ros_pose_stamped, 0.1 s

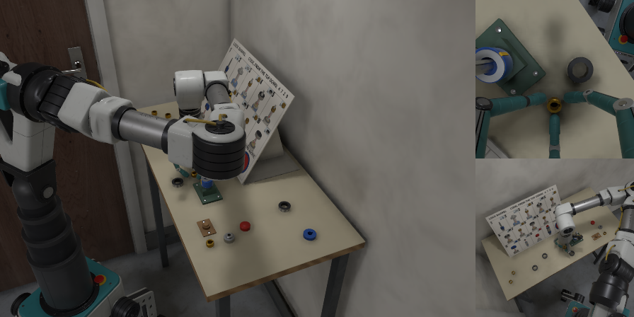R 308 -339 12, -1 0 -100, 26 96 0, 28, tips 0 -20 199, 18 10 199, -18 10 199. Base. Camera -524 -985 875, 68 40 -61, 51 -86 0
pose: {position: {x: 0.3077, y: -0.3388, z: 0.0120}, orientation: {x: -0.132, y: -0.991, z: 0.000, w: 0.003}}
gripper: {position: 0.0283}
thumb: {thumb_x: 0.0000, thumb_y: -0.0199, thumb_z: 0.1991}
index: {index_x: 0.0180, index_y: 0.0105, index_z: 0.1992}
middle: {middle_x: -0.0182, middle_y: 0.0102, middle_z: 0.1990}
base: {forward: 0.0000, left: 0.0000, turn_left: 0.000}

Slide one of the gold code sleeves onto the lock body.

pose: {position: {x: 0.3078, y: -0.3389, z: 0.0122}, orientation: {x: -0.132, y: -0.991, z: 0.000, w: 0.003}}
gripper: {position: 0.0213}
thumb: {thumb_x: 0.0000, thumb_y: -0.0159, thumb_z: 0.1991}
index: {index_x: 0.0140, index_y: 0.0084, index_z: 0.1991}
middle: {middle_x: -0.0152, middle_y: 0.0082, middle_z: 0.1990}
base: {forward: 0.0002, left: 0.0000, turn_left: 0.000}
